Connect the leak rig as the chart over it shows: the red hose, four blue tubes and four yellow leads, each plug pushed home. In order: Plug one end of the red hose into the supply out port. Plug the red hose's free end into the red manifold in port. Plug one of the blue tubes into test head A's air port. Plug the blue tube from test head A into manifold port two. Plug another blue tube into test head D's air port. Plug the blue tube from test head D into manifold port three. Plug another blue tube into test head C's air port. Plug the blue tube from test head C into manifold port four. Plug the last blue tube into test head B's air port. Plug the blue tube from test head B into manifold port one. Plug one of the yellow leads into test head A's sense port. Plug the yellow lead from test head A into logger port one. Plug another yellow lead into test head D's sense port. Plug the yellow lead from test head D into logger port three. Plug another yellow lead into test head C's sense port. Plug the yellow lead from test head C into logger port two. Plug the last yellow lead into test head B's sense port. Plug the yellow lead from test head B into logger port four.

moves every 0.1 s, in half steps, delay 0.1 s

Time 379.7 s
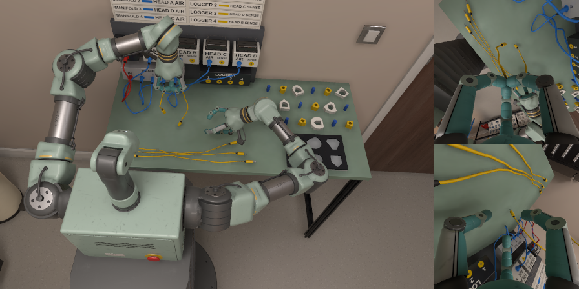C558 R507772442424564510437423511059t500462647i532519646m468519646e584740373 L470721444500600500503500600000t500508633i507496634m493496634e405680423

R424530541500488482500i496498500m504498500
R393542554499484478500t500505500i496498500m504498500
R391544553499486478500t500505500i496498500m504498500
R396538542502488482500i496498500m504497500
R407530531502492486500t500503499i497498499m503498499
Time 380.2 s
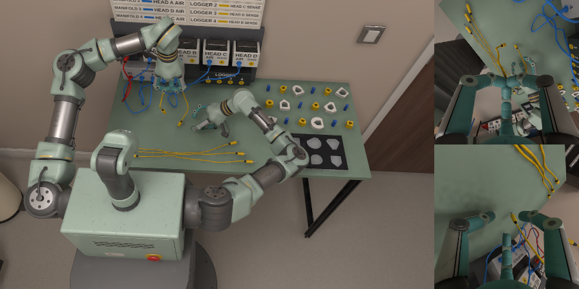C558 R491780451432573503427432505047t500470647i527516646m473516646e573744389 L470721445500600500503500600000t500508633i507496634m493496634e405680423

R417520517501496490500t500506498i492496498m507496498
R428514508t500502500i498499500m502499500
R452508503t500504499i495497499m505497499
Rt500497501i503501501m498501501
R492498499
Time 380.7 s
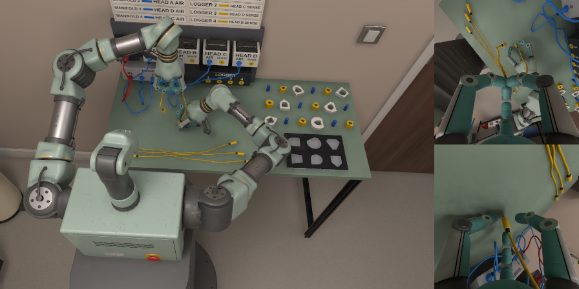C558 R476784455436577501423436503034t500475646i521513645m478513645e559747401 L470721444500600500503500600000t500508633i507496634m493496634e406680422

Rt500502501i499499501m501499501
Rm503498501
Rt500505500i496498500
Rt500505500i496498500m504498500
Rt500505500i496498500m505497500
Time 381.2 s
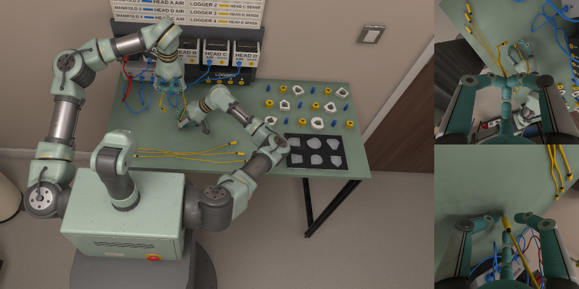C558 R475784455436577502423436503031t500477646i520512646m479512647e559747401 L470721444500600500503500600000t500508633i507496634m493496634e406680422

Rt500505500i496498500m505497500
Rt500505500i496498500m505497500
Rt500505500i496498500m505497500
Rt500505500i496498500m505497500
Rt500505500i496498500m505497500
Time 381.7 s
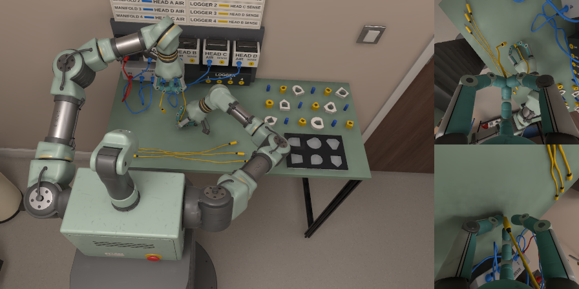C558 R475784455436577502423436503016t500485647i515509647m486508647e559747401 L470721444500600500503500600000t500508633i507496634m493496634e406680422

Rt500505500i496497500m505497500
Rt500505500i496497500
Rt500502498i497498498m505497497
Rt500506496i491495494m510494493
Rt500510494i487492491m515492490
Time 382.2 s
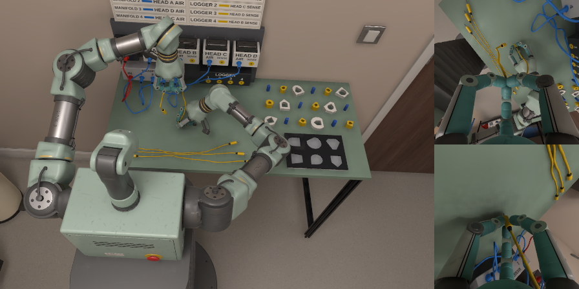C558 R475784455436577502423436503009t500489647i512507647m489506648e559747401 L470721444500600500503500600000t500508633i507496634m493496634e406680422

Rt500511494i486493492
Ri487494493
Rt500510495m513494492
hold
hold
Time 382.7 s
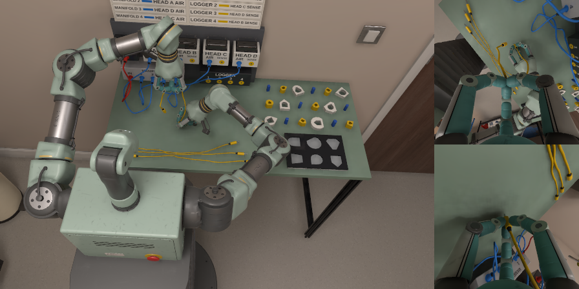C558 R475784455436577502423436503007t500490646i512506646m491505646e559747401 L470721444500600500503500600000t500508633i507496634m493496634e406680422

hold
hold
hold
hold
hold
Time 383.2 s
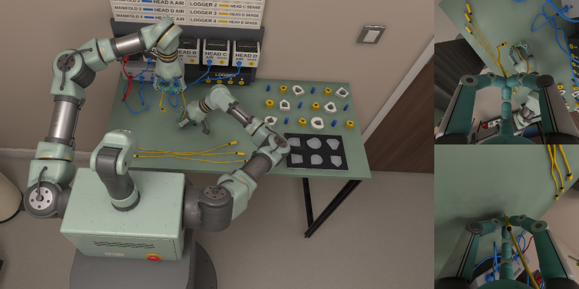C558 R475784455436577502423436503007t500490646i512506646m491505646e559747401 L470721444500600500503500600000t500508633i507496634m493496634e406680422

hold
hold
hold
hold
hold
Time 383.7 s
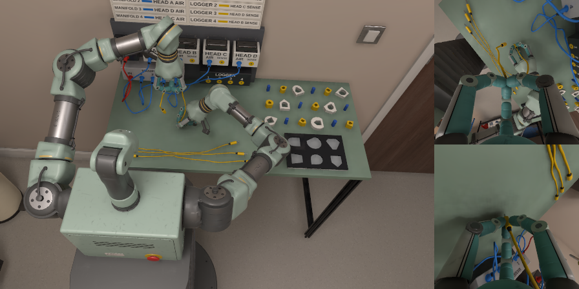C558 R475784455436577502423436503007t500490646i512506646m491505646e559747401 L470721444500600500503500600000t500508633i507496634m493496634e406680422

hold
hold
R496478496511494489500 L464502500499492488500
R493460495522486479500 L432508500498486478500
R489444495529482471500 L405512501497480470500e372572521
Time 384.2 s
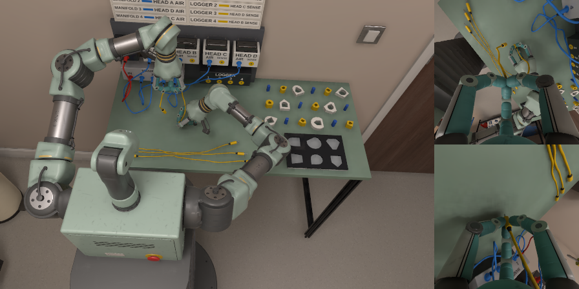C558 R475783455438579503421438499007t500490646i512506646m491505646e559746401 L468721444503600500501500600000t500508633i507496634m493496634e404681423

R487442493531482468500 L401512499496480468500
R489440493531482468500 L405512501496480468500
R493442493531482468500 L411510500494480468500
R493442491531482468500 L417510499492480469500
R493442491531482468500 L420510501492480469500
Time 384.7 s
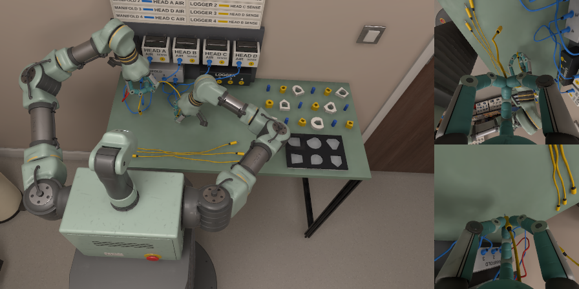C558 R474772454455588514412458478007t500490646i512506646m491505646e557735407 L450724445525597499488504599000t500508634i507496634m493496633e375696425

R489442495531482470500m514495493 L426510500491482475500
R486444502529482471500 L434510502492482481500
R479444508529482469500 L448510500491482489500
R474446515531482468500 L460510501491482495500
R468446518531482468500 L464510500492482499500
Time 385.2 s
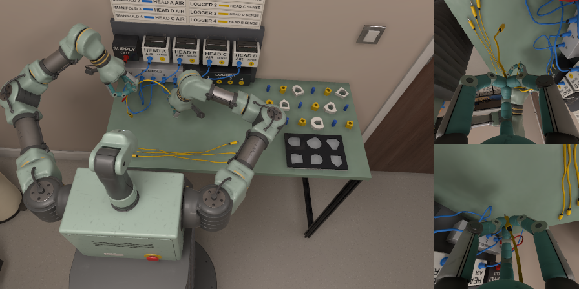C558 R471759455475592531410489458007t500490646i512507646m491505646e552722413 L434727446543590498474514595000t500508634i507496634m493496633e357709419

R464448522531482470500 L464510500492482501500
R462448522531482470500 L464510498492482501500
R463448524531482468500 L464512500492482501500
R462448522531482468500 L466512500490482501500
R465450524531482470500i486493492 L468512500490482501500
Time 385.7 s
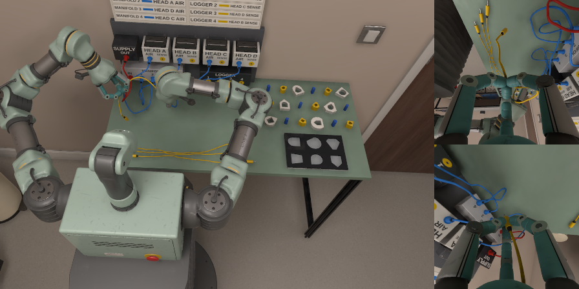C558 R464749460489587548417518447007t500490646i512507646m491505646e539710419 L427729446543590499462520590000t500508634i507496634m493496633e350712416

R468456524531482470500 L474512501492482501500
R475464525531482470500 L482512500492482501500
R483476526531482470500 L492510499492482501500
R491486525531482470500i487492492m514492491e471518509 L498510498492482501500
R497494525533482470500e479526508 L502510500492482501500e505518506
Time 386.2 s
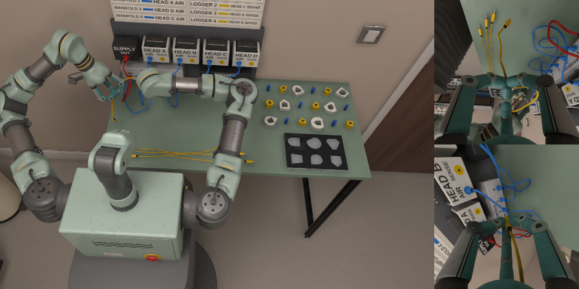C558 R457740468501574567434551445007t500490646i512507646m491505646e528703422 L421733447543590498449526582000t500508634i507496634m493496633e346714413

R499498524533482468500 L506510499492482501500
R499502526531482468500 L508510499492482501500
R499502526531482470500 L510510499492480501500
R499502526531482470500 L510510499492480501500
R501504526531482470500 L512510499492482501500
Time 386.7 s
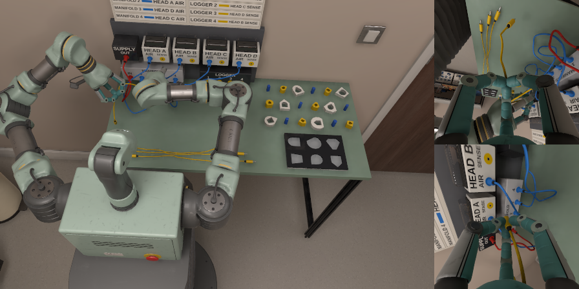C558 R457740474505555583456576452007t500490646i512506646m491505646e524708423 L422736447543590499438531572000t500508634i507496634m493496634e347717414

R499502528531484470500 L512508499492482499500
R500506532529484473500 L512508499492482499500
R496512539527484475500 L510504497492482501500
R497516547524486477500 L508500497492482501500
R494522557520488482500 L504498498492482501500
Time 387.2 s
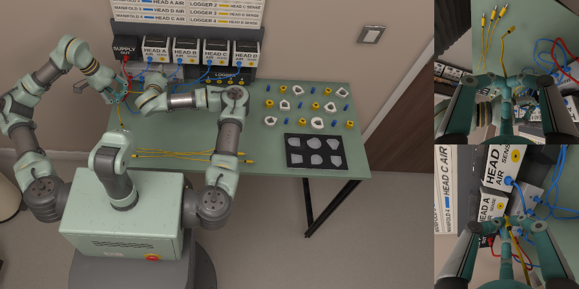C558 R456742483504535594480592467006t500490646i512506646m491505646e524713423 L424738447543590499428535561000t500508634i507496634m493496634e349720414

R493524559516490484500 L502498498492482501500
R495518543 L502498498494488501500
R498508520506496495500
hold
hold
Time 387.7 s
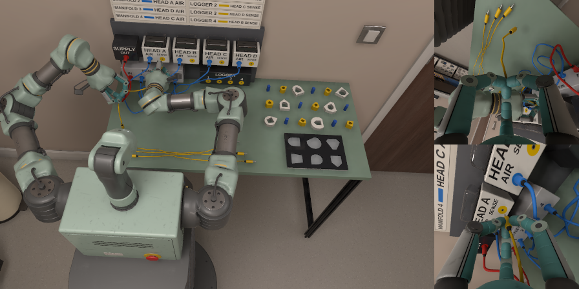C558 R455746492502526597490596474006t500490646i512506646m491504646e522716424 L424738447543590499423537552000t500508634i507496634m493496634e349721415

hold
hold
hold
R504496496 L504496498
L506498497
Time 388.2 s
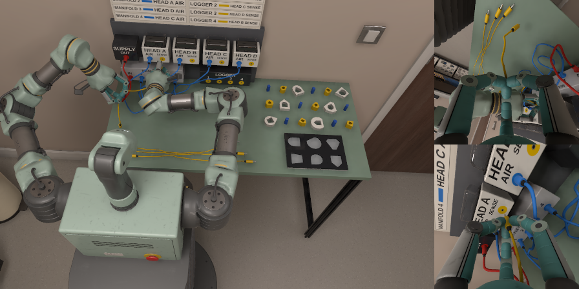C558 R455746492501526597490596474006t500490646i512506646m491504646e522716424 L424738447543590499423537552000t500508634i507496634m493496634e349721415

hold
hold
hold
hold
hold
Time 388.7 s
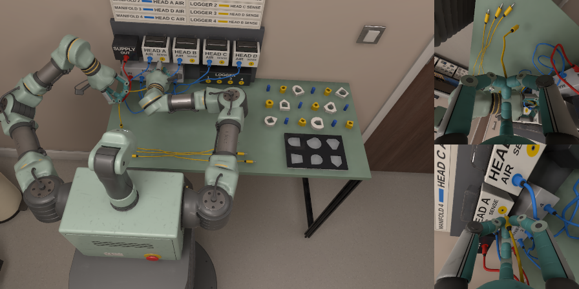C558 R455746492501526597490596474006t500490646i512506646m491504646e522716424 L424738447543590499423537552000t500508634i507496634m493496634e350721415

hold
R501498510506498499500 L503496508
R500498520510494499500 L504496516
R501498522 L502496518
R502498518 L502498514
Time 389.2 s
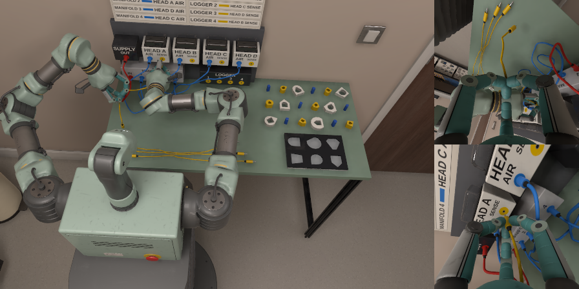C558 R455746494500523597491597477006t500490646i512506646m491504646e522716424 L424738449543590499423537552000t500508634i507496634m493496634e350720415

R503496512 L501498510
R503496508 L501498508
R503496506
hold
hold
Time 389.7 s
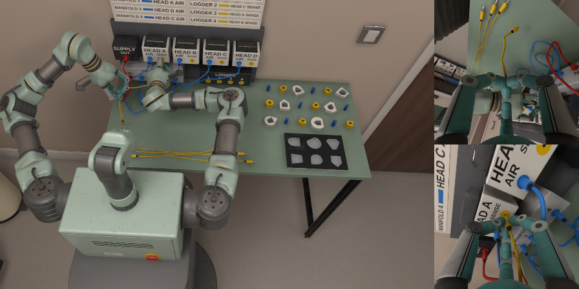C558 R455746497499522598491597478006t500490646i512506646m491504646e522716424 L424738452543590499423537552000t500508634i507496634m493496634e351719416

hold
hold
hold
hold
hold
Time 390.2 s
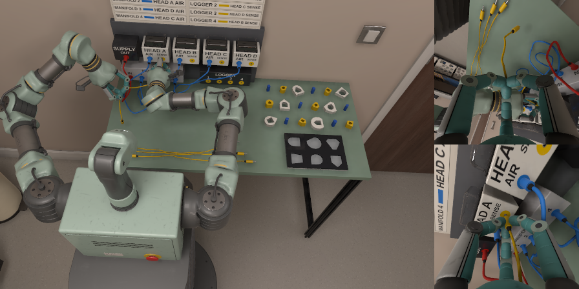C558 R455746497499522598491597478006t500490646i512506646m491504646e522716424 L424738452543590499423537552000t500508634i507496634m493496634e351719416

hold
hold
hold
hold
hold
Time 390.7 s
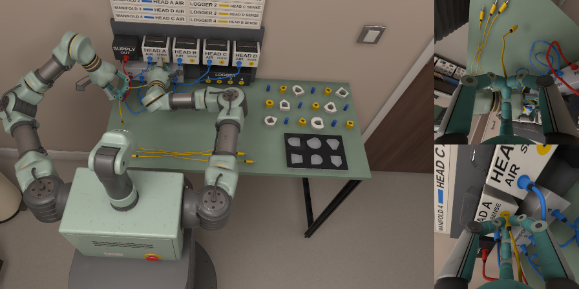C558 R455746497499522598491597478006t500490646i512506646m491504646e522716424 L424738452543590499423537552000t500508633i507496634m493496634e351719416

hold
hold
R503496508t500512493i484491490m517491489 L503498506t500493496i493505494m507505494
R504496516t500519488i475486482m525486481 L504498514t500489492i487508488m513508488
R505496524t500522486i472484479m528485477 L504496520t500484487i481511481m519511481
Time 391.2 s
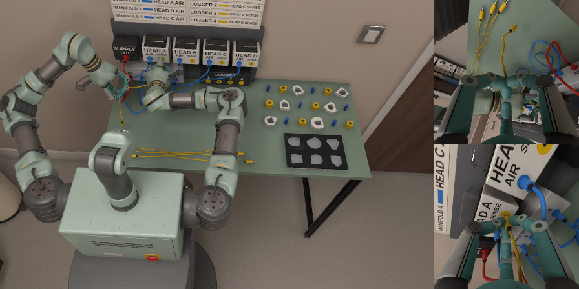C558 R455746498499522598491597478006t500491645i512506646m491504646e522716424 L424738452543590499423537552000t500508633i507496633m493496633e351719416

R503496528 L504496522t500484487i480512480m520512480
R504496522i472484479
R504498518 Lt500484487
R503498510
R503500506 L500498498
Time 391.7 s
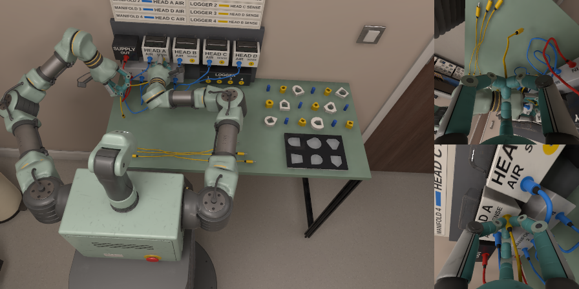C558 R455746501499522598491597478005t500492645i511507646m491504645e521715424 L425738455543590499423537552000t500507633i506496633m494496633e353718417

R504500500 L501498492
R503500494 L501498488
hold
L501498492
R502498496
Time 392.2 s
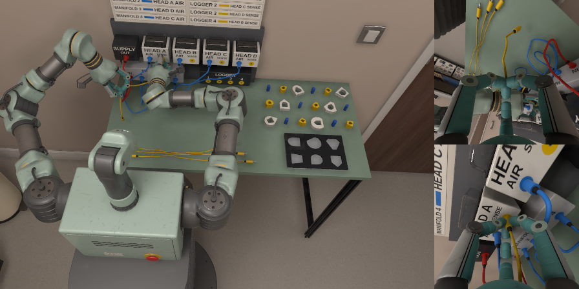C558 R455746500499522598491597478005t500492645i511507646m491504645e521715424 L425738454543590499423537552000t500507633i506496633m494495633e352719417

R502498496
hold
hold
hold
Rt500520487m528485478
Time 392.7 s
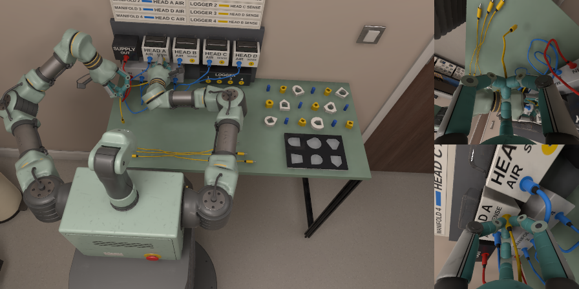C558 R455746500499522598491597478005t500491645i511507646m491504645e522715424 L425738454543590499423537552000t500507633i506496633m494495633e352719417

Rt500512492i481489486m519490486
Rt500495499i497499497m501501497
Rt500484501i510506501m488509501
Rt500483501i512508501m485511501
Rt500487502i513508502m486510502
